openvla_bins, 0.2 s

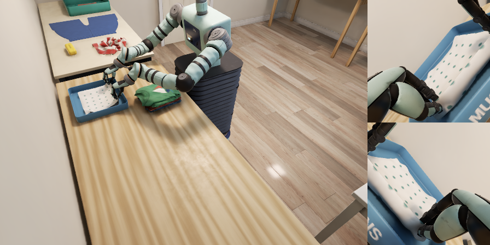R -453 -241 1395, -26 78 57, -79 17 -59, 0, tips 10 30 105, 17 41 105, 3 43 105. L -378 -146 1295, -27 77 57, 89 -3 46, 0, tips 14 -28 105, 18 -42 105, 2 -41 105. Base. Camera 851, 1 -72 -69

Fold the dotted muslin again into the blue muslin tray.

128 128 129 128 128 128 0 128 128 128 128 128 128 128 128 128 129 129 129 128 129 127 0 128 128 128 128 128 128 128 128 128 128 128 128
